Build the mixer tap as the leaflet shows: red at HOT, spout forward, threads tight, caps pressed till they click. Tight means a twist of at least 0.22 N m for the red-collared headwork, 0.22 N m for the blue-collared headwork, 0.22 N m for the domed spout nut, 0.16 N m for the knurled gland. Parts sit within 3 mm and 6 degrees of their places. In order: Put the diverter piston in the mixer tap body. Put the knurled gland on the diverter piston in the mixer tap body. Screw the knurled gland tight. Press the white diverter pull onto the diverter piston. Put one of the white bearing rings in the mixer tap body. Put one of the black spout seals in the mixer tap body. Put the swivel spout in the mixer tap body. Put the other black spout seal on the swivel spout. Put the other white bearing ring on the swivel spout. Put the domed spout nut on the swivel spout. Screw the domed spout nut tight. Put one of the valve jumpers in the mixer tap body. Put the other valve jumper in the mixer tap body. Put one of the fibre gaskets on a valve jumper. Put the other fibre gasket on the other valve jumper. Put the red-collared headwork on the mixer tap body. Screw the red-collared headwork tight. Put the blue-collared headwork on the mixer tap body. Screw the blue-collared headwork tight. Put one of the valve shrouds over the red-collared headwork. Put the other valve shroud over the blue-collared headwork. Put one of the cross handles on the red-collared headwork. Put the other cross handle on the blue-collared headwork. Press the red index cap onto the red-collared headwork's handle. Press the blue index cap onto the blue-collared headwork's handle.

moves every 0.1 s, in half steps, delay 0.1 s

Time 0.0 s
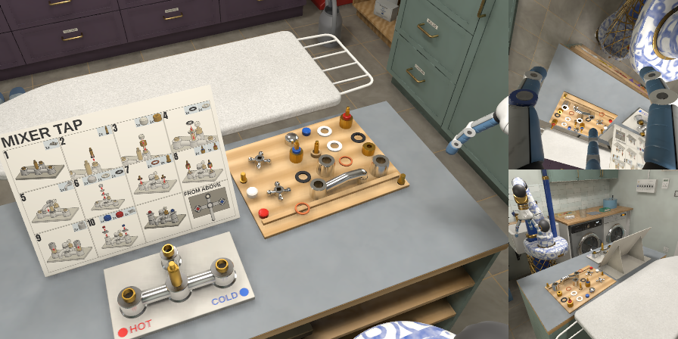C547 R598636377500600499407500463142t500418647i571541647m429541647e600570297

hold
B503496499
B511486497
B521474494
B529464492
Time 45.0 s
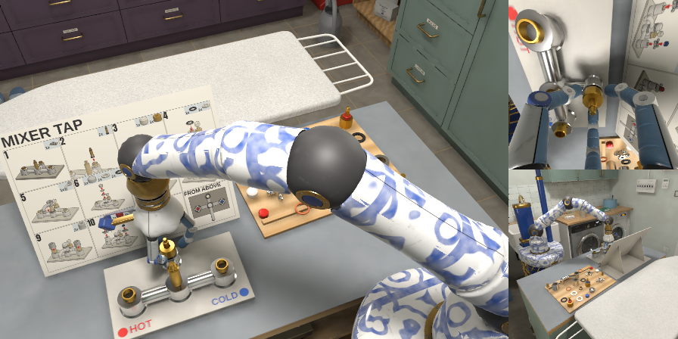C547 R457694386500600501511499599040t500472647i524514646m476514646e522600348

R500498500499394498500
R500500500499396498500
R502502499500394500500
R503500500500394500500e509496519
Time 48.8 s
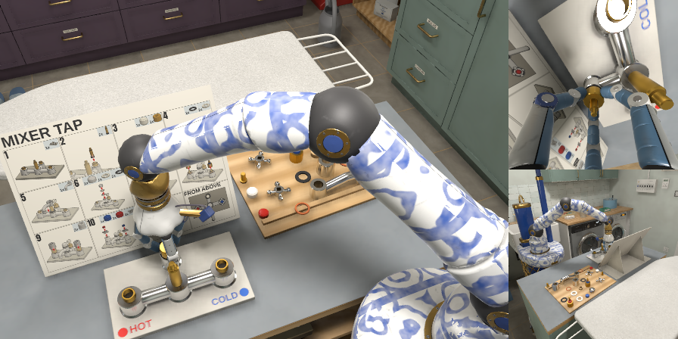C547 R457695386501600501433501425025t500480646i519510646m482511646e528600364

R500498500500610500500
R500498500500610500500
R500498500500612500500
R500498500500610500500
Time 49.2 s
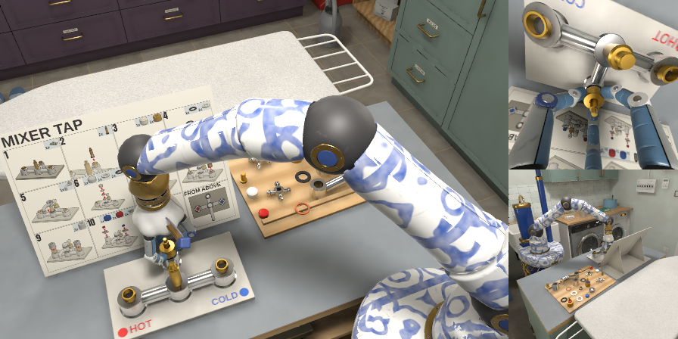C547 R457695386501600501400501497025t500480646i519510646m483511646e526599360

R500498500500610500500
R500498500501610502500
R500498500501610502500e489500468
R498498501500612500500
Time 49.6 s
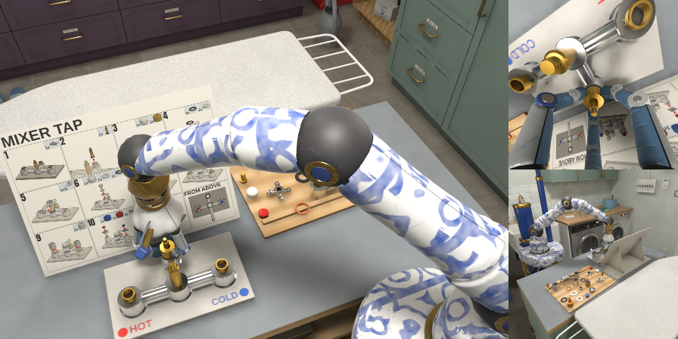C547 R457695386501600500428500569025t500480646i519510646m483511646e524599355

R498498501500610500500i472487483m526483483
R501498502500610500500
R501498502500612500500
R501498502500612500500
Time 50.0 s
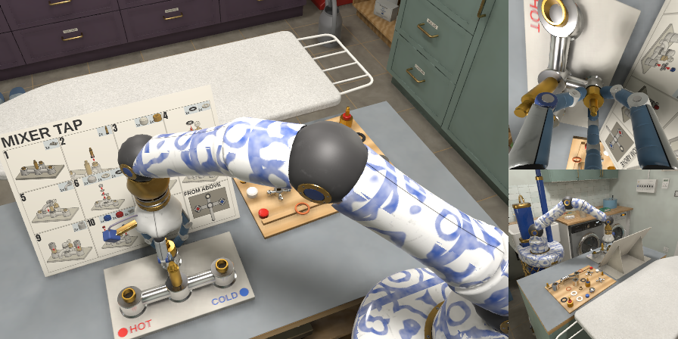C547 R457695385500600500499500600025t500480646i518510646m482510646e522600349

R501498502502610499500
R501498502502610499500
R501498502500610500500
R501498502500610500500
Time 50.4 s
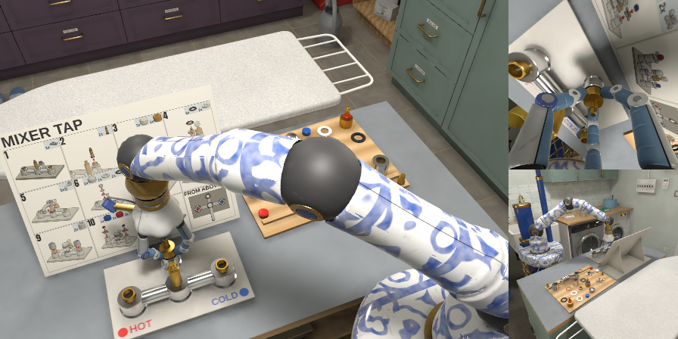C547 R457695385501600500572499569025t500480646i518510646m482510646e520602344

R501498502500602500500
R503498500502566499500
hold
R503498500500504500500
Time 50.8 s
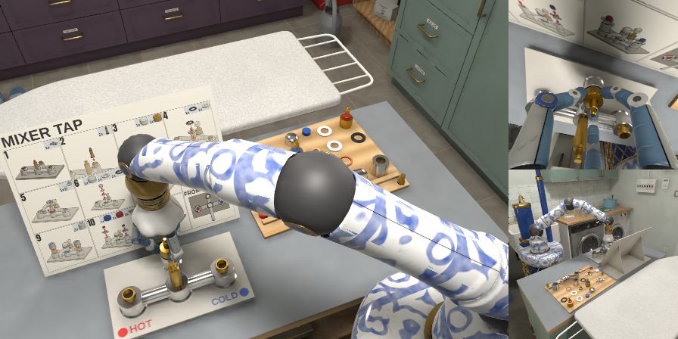C547 R457695385500600500600500509025t500480646i518510646m482510646e518604341

hold
Rt500516492i478490488m521487488
R503498500500494500500t500506498i492497497m507495497
R503498500500490500500t500499500i501500500m499500500
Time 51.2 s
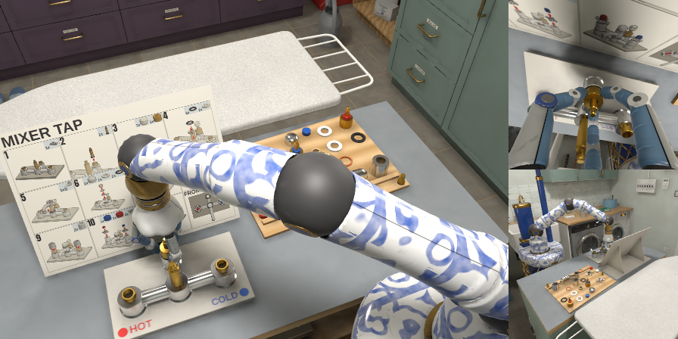C547 R457695385500600500600500507025t500480646i518510646m482510646e518604341

R501500502500488500500t500499500i501501500m499501500
R500500500502484499500t500499500i501501500m499501500
R500500500502476499500t500499499i502501499m499502499
R502500499500462500500t500496499i504502499m497503499
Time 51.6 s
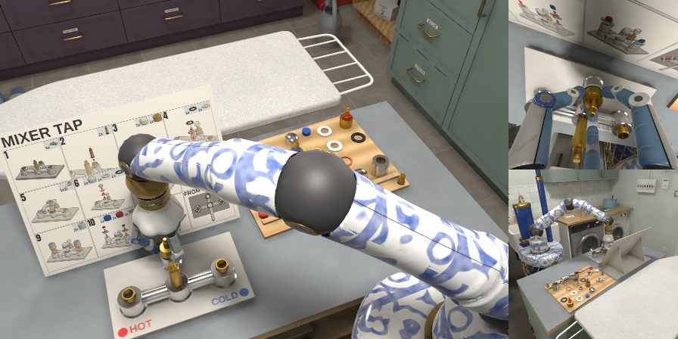C547 R457695386501600500599499515030t500477647i519511647m479511647e518604341

R502500499498436501500t500495499i504502500m496504499e505494506
R501498502500410500500t500496500m497502500
R500500500500396500500
R500500500500394500500
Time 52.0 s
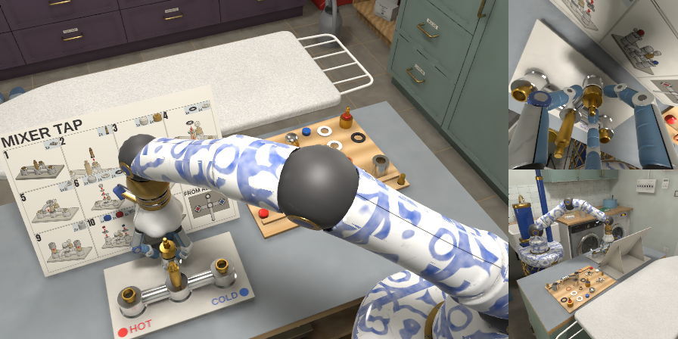C547 R457695386500600500583500556039t500472646i523513646m476514646e519603343

R500498500500394500500
R500498500500396500500
R500500500500394500500
R500500500500394500500
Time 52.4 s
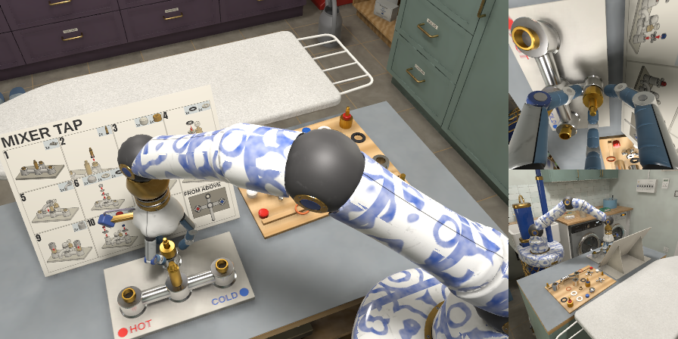C547 R457695386501600501521499598040t500472646i524514646m475514646e521601348

R500498500500394500500
R500498500500396500500
R503500498500394500500t500499501
R502500499500394500500
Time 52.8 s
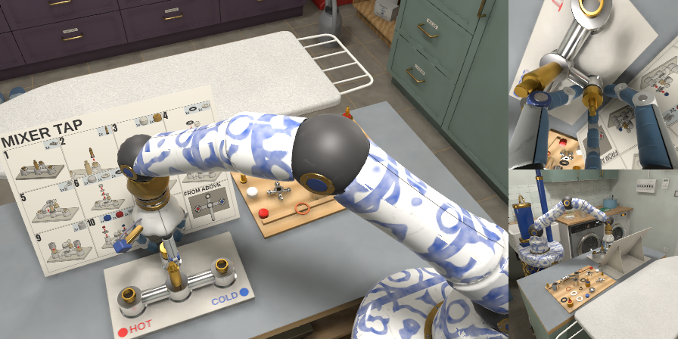C547 R457695386500600501447500585040t500472646i524514646m475514646e524599353

R500500500499394498500
R500498500499396498500
R500498500500396500500
R501500502500394500500e507500517
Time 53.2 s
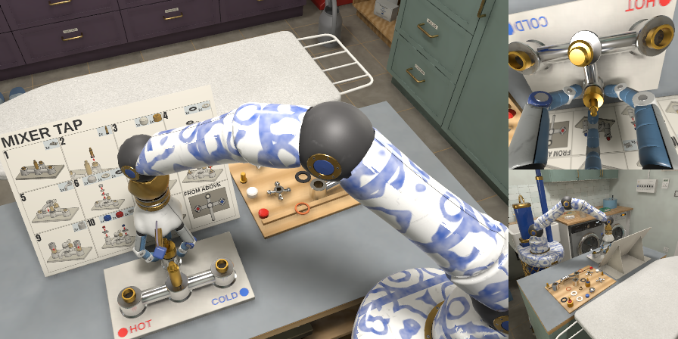C547 R457695386501600501403501524040t500472647i524514646m475514646e526599358

R501500502500394500500
R500500500500394500500
R500500500500396500500
R502500499500394500500
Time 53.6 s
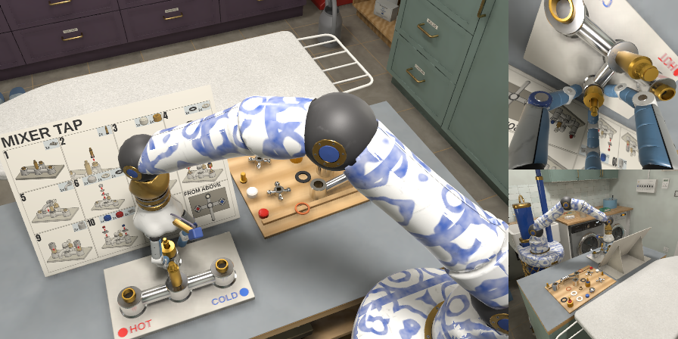C547 R457695386500600501413501450040t500472647i524514646m475514646e527599362

R500500500500394500500
R500498500500394500500
R500498500500394500500
R500498500500402500500
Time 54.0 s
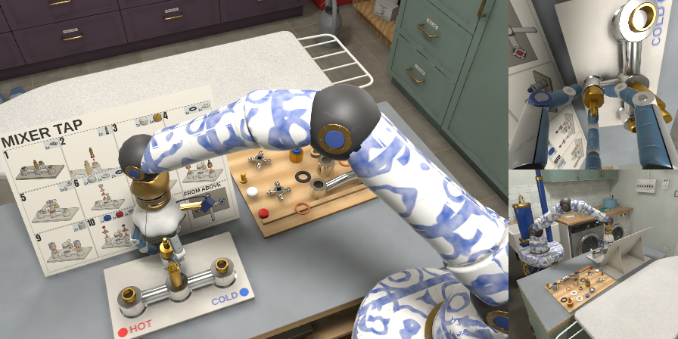C547 R457695386500600501472501404040t500472647i524514646m475514646e529600367

R500500500500438500500
hold
R500500500500496500500
hold
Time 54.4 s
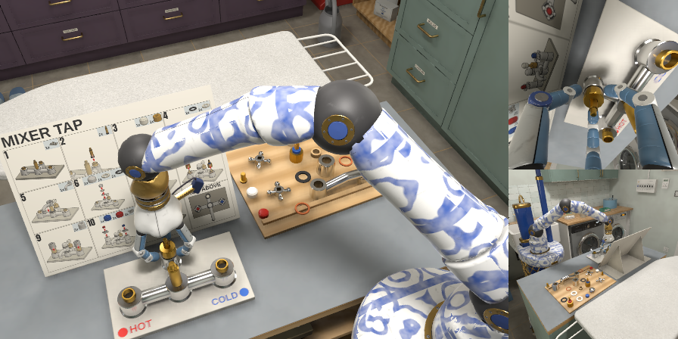C547 R457695386501600501519501402040t500472647i524514646m475514646e530601371

hold
Rt500503499i498499500m502499500
Rt500506499i496498500m504498500
Rt500505500
Rt500504500i496498500m504498500
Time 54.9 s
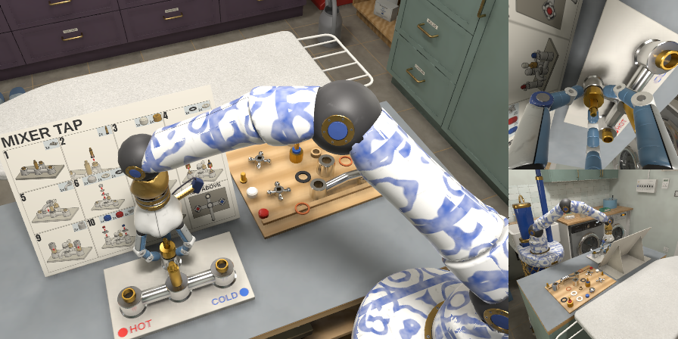C547 R457695386501600501520500402034t500476646i521512646m478513646e530601371

Rt500504500i496498500m504498500
Rt500499500i501500500m504498500
R502500499500502500500t500503499i495497498m504498498
R502500499500516500500t500512495i484491492m515492493
R501500502500532500500t500517492i479488489m519489489
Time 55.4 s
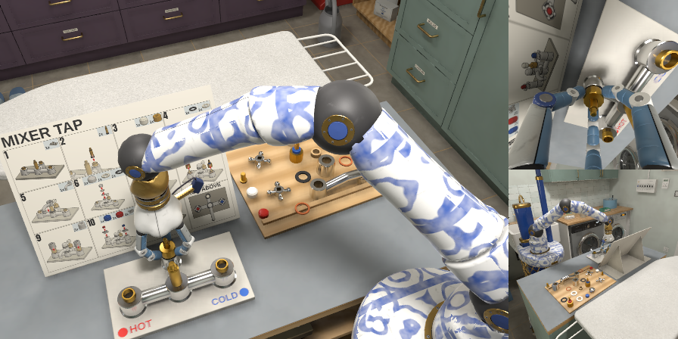C547 R457695386501600501519500402030t500477647i520511647m480511647e530601370

R500500500500552500500i481489490
R500498500500570500500i481490490
R500498500500586500500t500515493i479489489m518488489
R500498500500598500500t500517491i477488486m520486487
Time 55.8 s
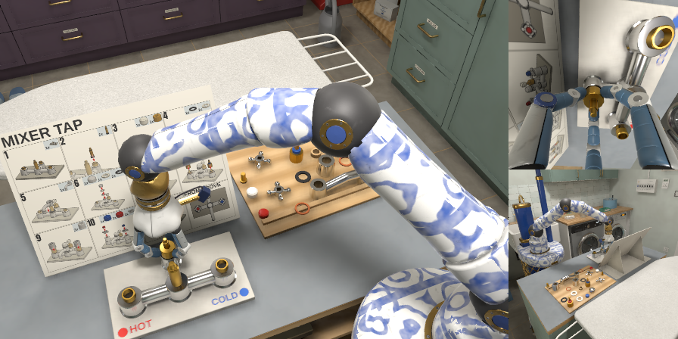C547 R457695386501600501484501401026t500480646i519510646m482511646e529601368

R500498500500604500500t500519490i474487484m523484485
R500498500500606500500t500520489i473486483m524484484
R500498500500604500500i473487483
R500498500500604500500
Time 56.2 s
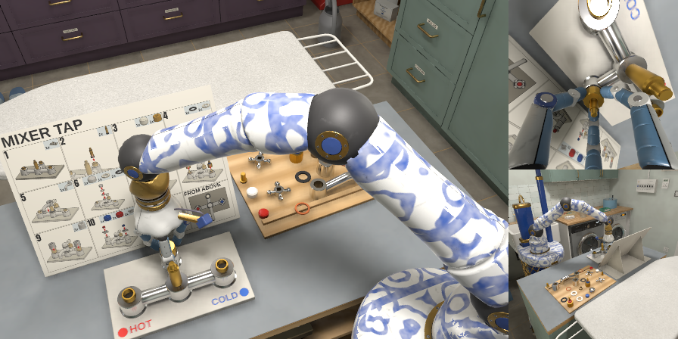C547 R457695386501600500422501437025t500480646i519510646m483511645e528600364

R500498500500604500500
R500498500500606500500
R500498500500606500500e489500468
R500498500500606500500t500520490m523483485
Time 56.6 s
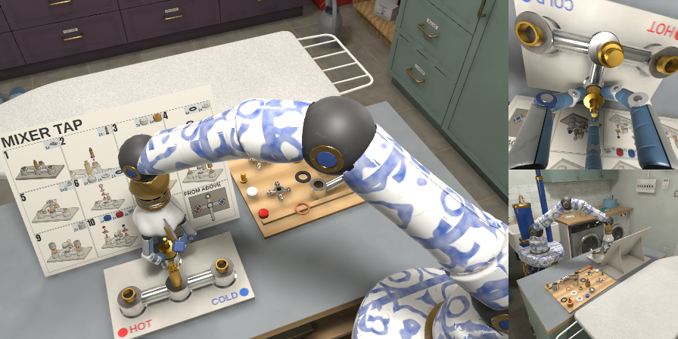C547 R457695386501600500400501508025t500480645i519510646m483511645e526599359

R500498500502604499500
R500498500500604500500
R500498500500604500500
R501498502500606500500
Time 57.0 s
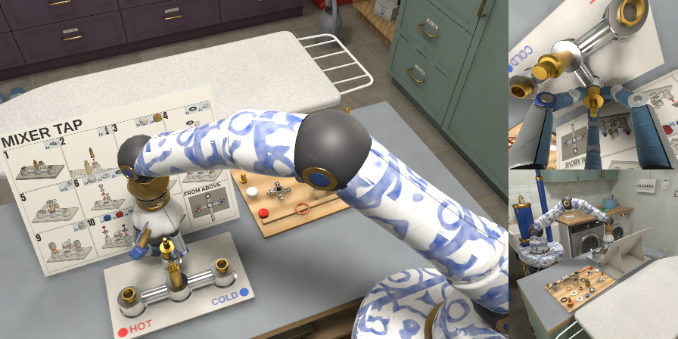C547 R457695386501600500434500575025t500480646i518510646m482510645e524600353

R501500502500604500500
R501500502500604500500
R501498502502604499500
R501498502502604499500
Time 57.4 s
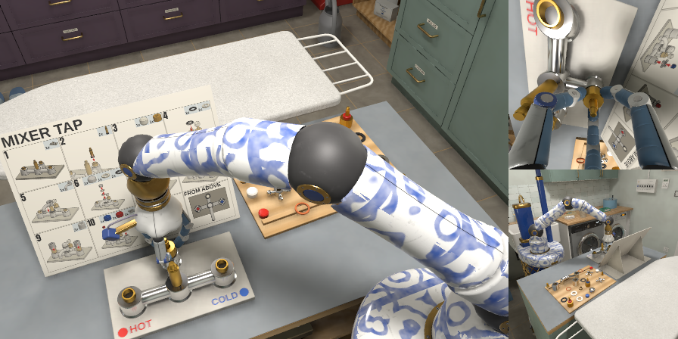C547 R457695386500600500504500600025t500480646i518510646m482510645e522601349

R501500502500606500500
R501500502501598502500t500519491i475490486m520484487
R500498500502562499500t500521489i472491484m521481484
R501498502502526499500i470493484m519478485
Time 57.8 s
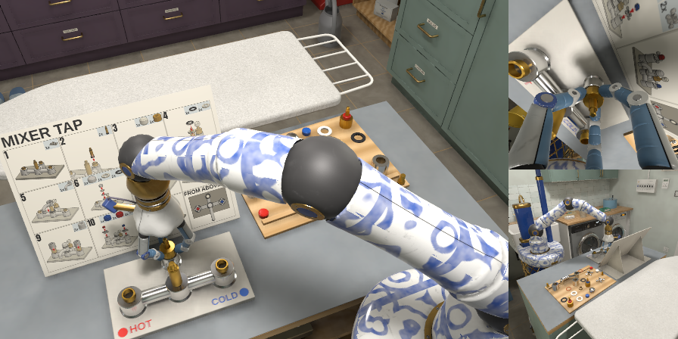C547 R457695385500600500570500571025t500480646i520506645m485513645e520602345

R501498502500506500500i470494484m518477485
Ri470495484m518476485
Rt500516493i478492489m516484489
Rt500505498i492499497m505494497
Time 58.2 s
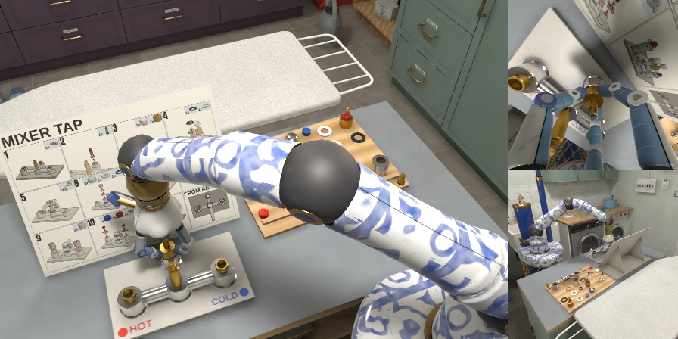C547 R457695385501600500577500563025t500480646i520506645m485514645e520602344

Rt500499500i501500500m500501500
Rt500499500i501501500m499501500
Rt500499500i501501500m498501500
Rt500499500i501502500
Rt500497499i502502500m497501500
R500500500t500497499i502502500
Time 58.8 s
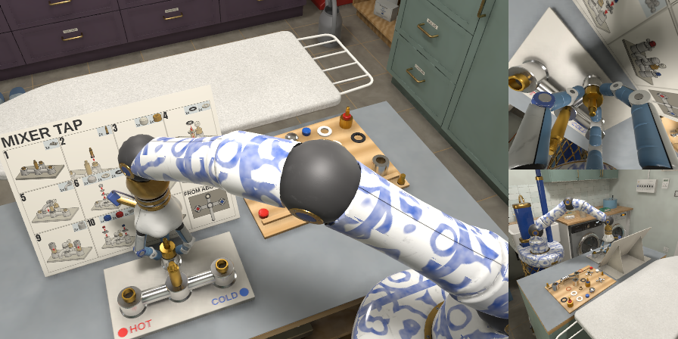C547 R457695386501600500578500563031t500476646i523507646m483515646e520602344

hold
Rt500499500i501503500m497499500
R500498500t500499501i500504501m496499501
R500488500t500499501i500504501m496498501
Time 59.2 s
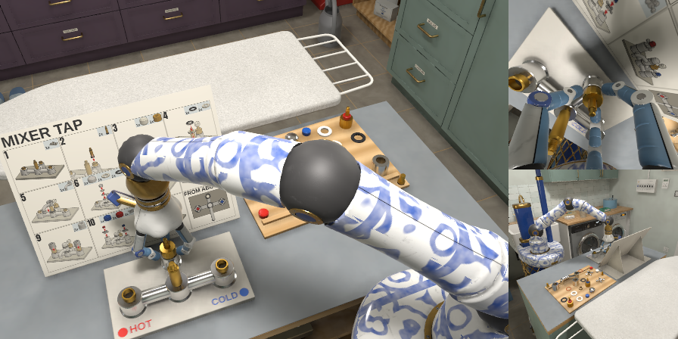C547 R457695386501600500578500563036t500473646i524510646m480516646e520602344

R500476500i500503501
R502462499i500502500
R502454499m499500500
R500454500
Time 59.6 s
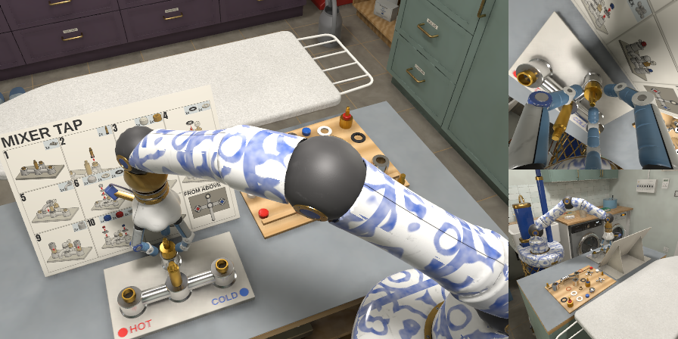C547 R457689386500600500578500563039t500473647i524513647m477514647e521601344

R500462500
R500478500
hold
hold
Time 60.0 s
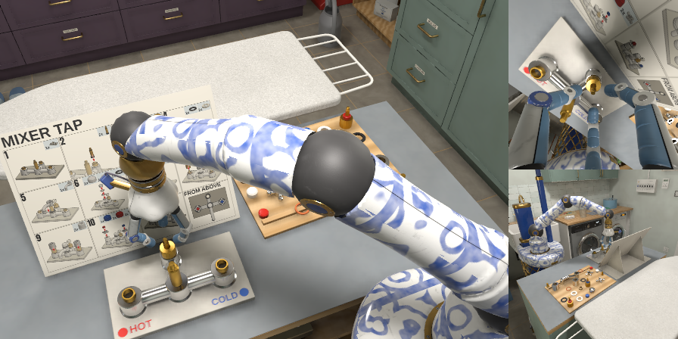C547 R457683385500600500578500563040t500473647i524514646m476514647e523598344

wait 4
R500502500
hold
hold
hold
R516488501500482500500t500501500i498499500m502499500
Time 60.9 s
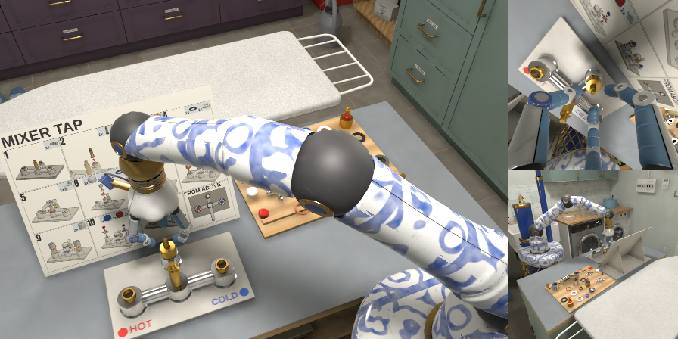C547 R457683386501600500578500563040t500473647i524514646m476514647e523598344

R534480502500460500500t500506498i493496497m507496497
R556482506500436500500t500501500i498499500m502499500
R574492513500416500500t500505499i494497498m506496498e550448503
R583502522500406500500t500499501i502501501m498501501
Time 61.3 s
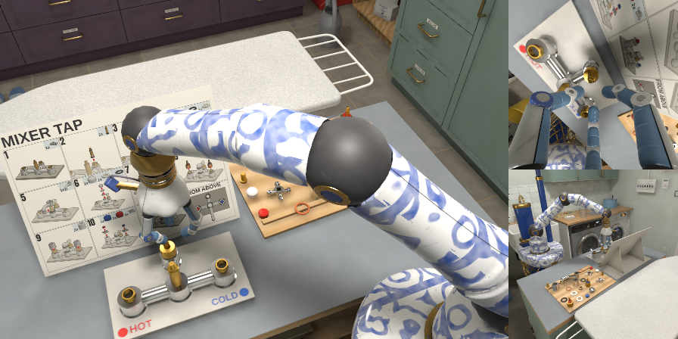C547 R463680386500600500559500581031t500476646i520511645m480512645e528592344

R581506530500402500500m498501501
R575510539499402498500
R573512546500400497500
R567516555500400497500t500499500
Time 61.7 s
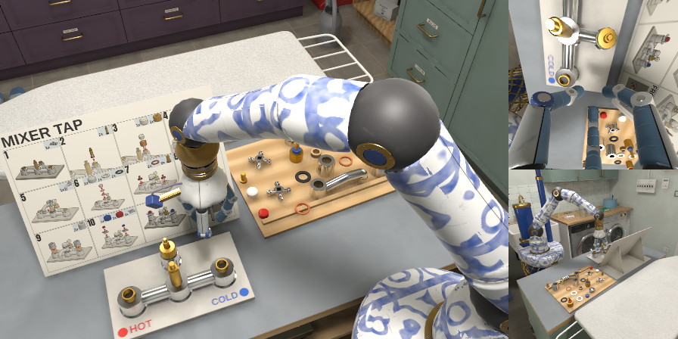C547 R480682392500600500493500600033t500475646i521512646m479512646e539583348

R560518562500400500500
R549518571500400500500
R543518575500400500500
R533522580500400497500
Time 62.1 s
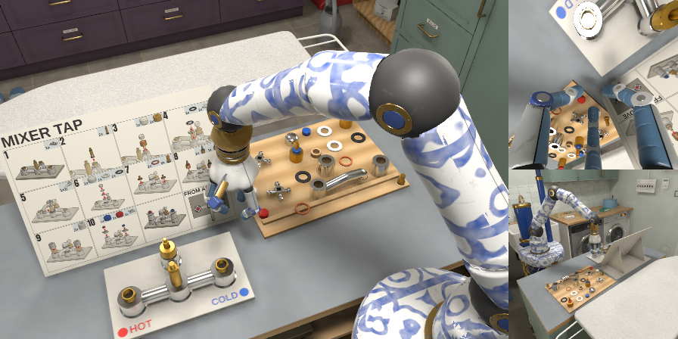C547 R493685404500600500429500570035t500474646i522512646m479513646e545581358

R526524583502402499500
R516528580500406500500
R509528573500412500500
R503530555500434500500e496532542
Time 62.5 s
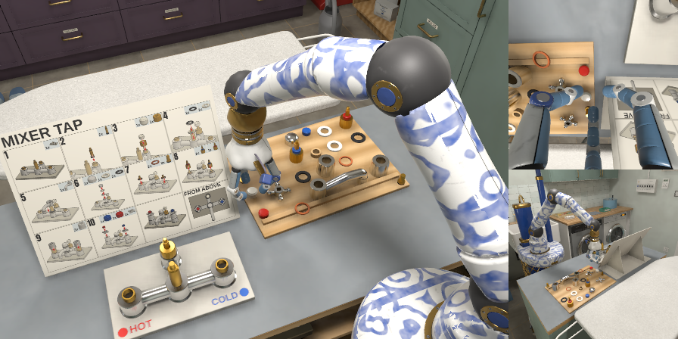C547 R498690421501600500400501507035t500474646i522512646m478513646e547587371

R500526534501458502500
R501516514501480502500
hold
R500500500
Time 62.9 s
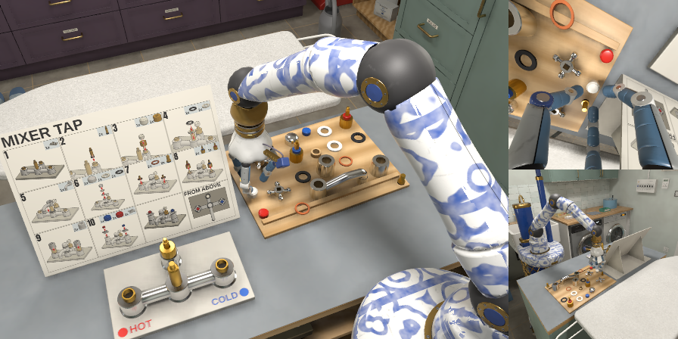C547 R499696429501600500404500472035t500474646i522512646m478513646e547592379

hold
hold
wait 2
R500512500500494500500
R500524500500488500500
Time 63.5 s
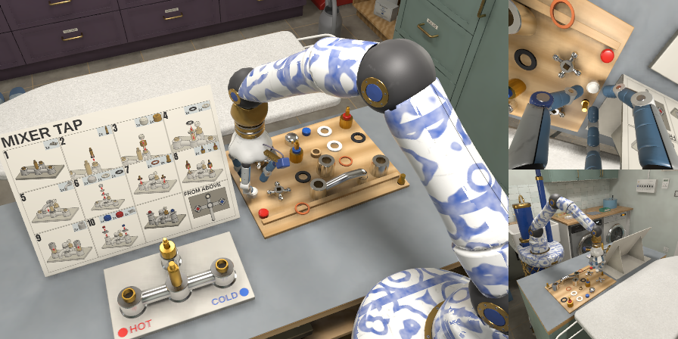C547 R499696429500600500404500473035t500474646i522512646m478513646e547592379

R501530502500490500500
R501530502
R500528500
R500520500
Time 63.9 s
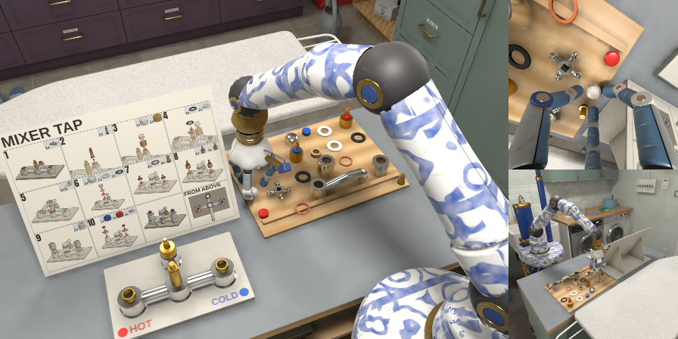C547 R499701430501600500406500467035t500474646i522512646m478513646e546594381

R502510499
hold
hold
hold
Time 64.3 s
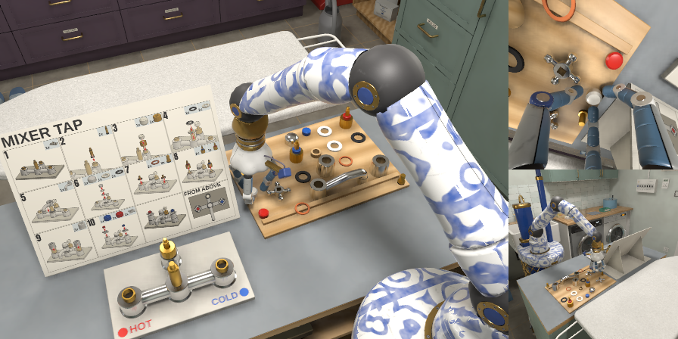C547 R499704430500600500406500467035t500474646i522512646m478513646e545596381

Rt500505500i497498500m504498500
hold
Rt500505500i497498500m504497500
Rt500505500i497498500m504497500
Rt500505500i497499500m504497500
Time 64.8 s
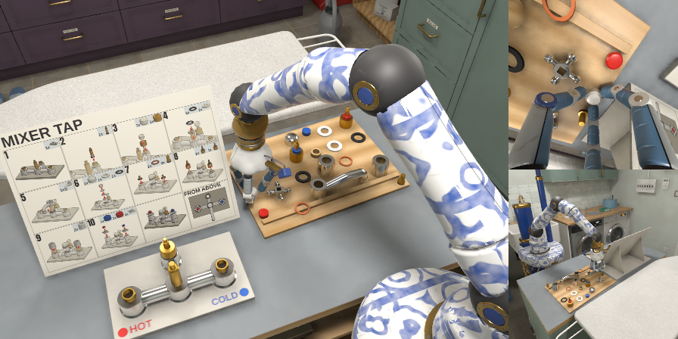C547 R499704430500600500406500467026t500480646i519510646m482510647e545596381

Rt500505500i496498500m502499500
R500498500t500504498i495498498m506497497
Rt500512494i485492492m516491491
R500494500t500518490i478487486m524486485
R500488500t500514493i482490490m519489489
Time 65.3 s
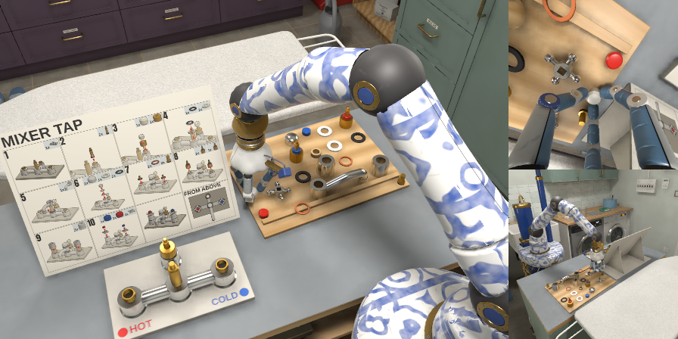C547 R499704430500600500406500467021t500483646i517510646m484509646e545595381

R500482500t500513493
R500478500
R500474500
R500476500
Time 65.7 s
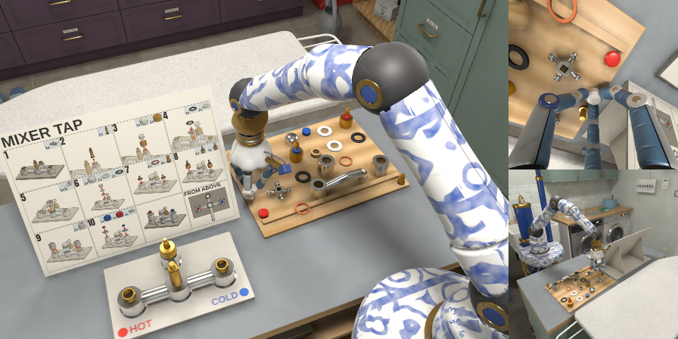C547 R499701430500600500406500467020t500483646i517509646m485509646e546594380

R500480500
R500488500
R500492500
hold
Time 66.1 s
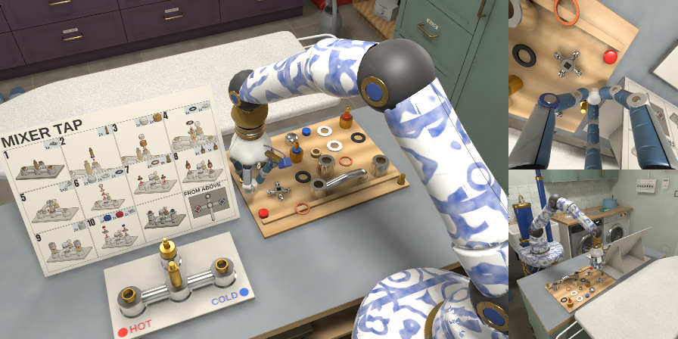C547 R499697430500600500406500467020t500483646i517509646m485509646e547592379

hold
hold
R500478500
R500454500
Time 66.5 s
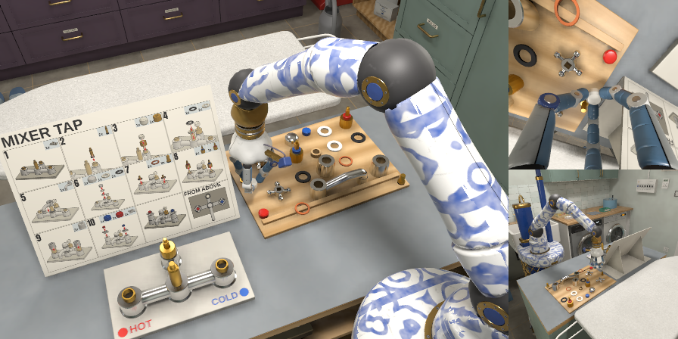C547 R499696430501600500406500467020t500483646i517509646m485509646e547592379

R500428497
R498414494
R494408478t500514493i481490489m520489488
R485416456t500516492i479488487m522488486
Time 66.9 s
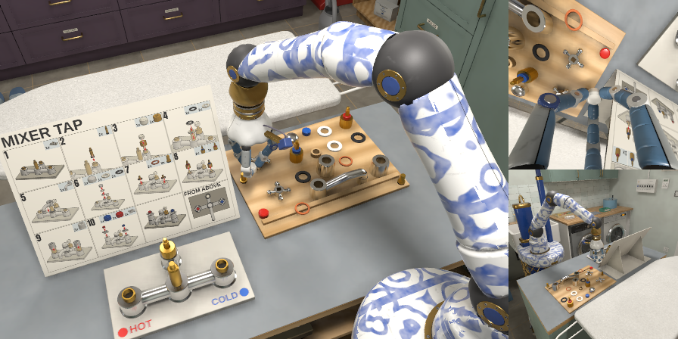C547 R499681429500600500406500467020t500483646i517509646m485509646e550587376

R471438432t500518491i476487485m524486484
R459460416t500519490i475486484m525486483
R447482410t500516491i478488486m522487485
R437498410t500512494i482491490m518490489
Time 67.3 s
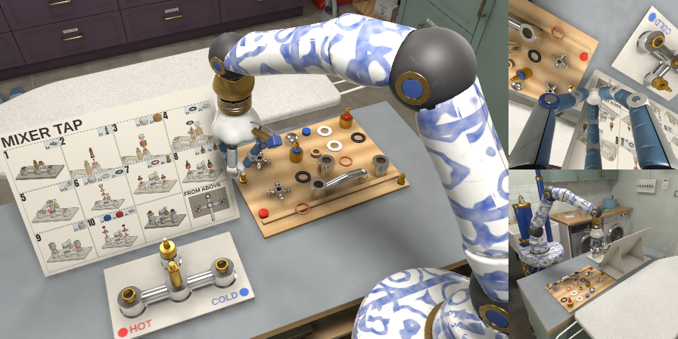C547 R492669414500600501406500467020t500484646i517509646m485509646e552581367

R428510414
R422516421
R418522428
R414526436
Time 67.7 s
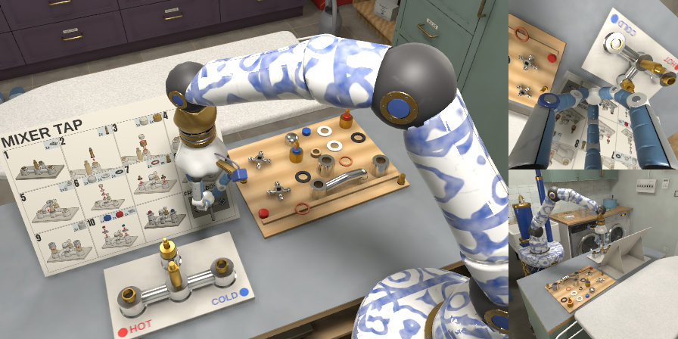C547 R476671397501600501406501467020t500483646i517509646m484509646e546583361

R418530448t500514493i481490489m520489488
R427532461t500516492i479489487m522488486e443544487
R449532478t500518490i476488485m524487484e457536489
R468528486t500519490i475487484m525486483e473526497
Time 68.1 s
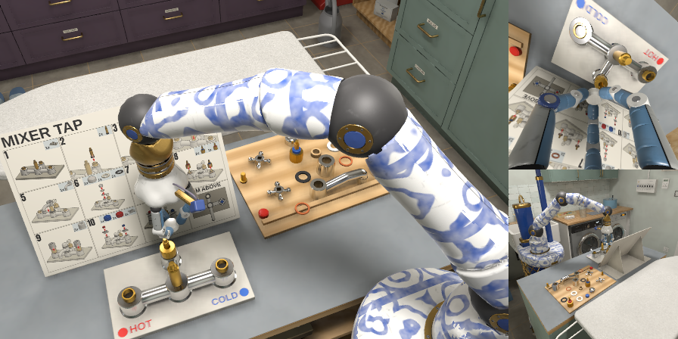C547 R460677387501600500406501467020t500484646i517509645m485509646e533591359

R488516497t500516492i478489487m523488486
R497506500t500512494i482491490m518490489
hold
hold
hold
